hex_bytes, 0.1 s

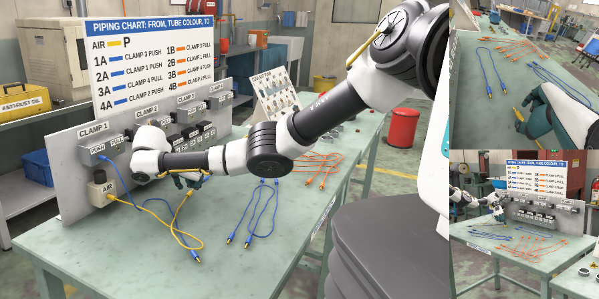R -104 489 906, -9 93 36, 97 0 24, 18, tips 15 24 124, 15 70 125, 6 44 74, -10 40 66, -21 40 59. Base. Camera 528, 0 38 92, 100 -1 0

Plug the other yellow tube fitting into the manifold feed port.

7D47FF8517DC7FD851CFB800800800800800800800800800800800800800800800800800800
